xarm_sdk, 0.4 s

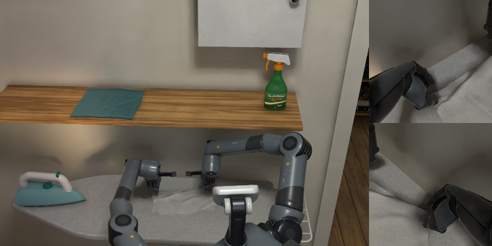R 548 -338 921, 2 -2 -100, 76 -65 3, 31, tips 17 23 124, 26 70 125, 6 70 125, -15 70 121. L 677 -170 920, 2 -2 -100, -83 55 -3, 31, tips 17 -23 124, 26 -70 125, 6 -70 124, -15 -70 121. Camera -562 665 2200, 65 -53 -54, -64 -77 -2
right.set_servo_cartesian([548.5, -337.8, 921.1, 178.1, 0.1, 49.7])
right.set_gripper_position(273)
right.move_thumb(17.1, 22.9, 123.6)
right.move_index(25.6, 70.4, 125.0)
right.move_middle(5.6, 70.0, 124.7)
right.move_ring(-14.7, 70.2, 120.6)
left.set_servo_cartesian([677.1, -170.0, 920.4, -178.2, -0.4, -123.5])
left.set_gripper_position(274)
left.move_thumb(16.9, -23.0, 123.8)
left.move_index(25.7, -70.5, 124.7)
left.move_middle(5.6, -70.3, 124.5)
left.move_ring(-14.6, -69.9, 120.9)

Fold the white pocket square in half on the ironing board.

right.set_servo_cartesian([523.8, -325.1, 947.9, 176.7, -0.3, 53.6])
right.move_thumb(17.0, 23.0, 123.6)
right.move_index(25.2, 70.4, 125.0)
right.move_middle(5.6, 70.2, 124.8)
right.move_ring(-14.2, 70.3, 120.5)
left.set_servo_cartesian([655.5, -156.6, 948.9, -177.2, -0.6, -124.1])
left.set_gripper_position(276)
left.move_thumb(17.1, -23.1, 123.8)
left.move_index(26.1, -70.5, 124.7)
left.move_middle(5.6, -70.7, 124.7)
left.move_ring(-14.6, -70.0, 120.9)
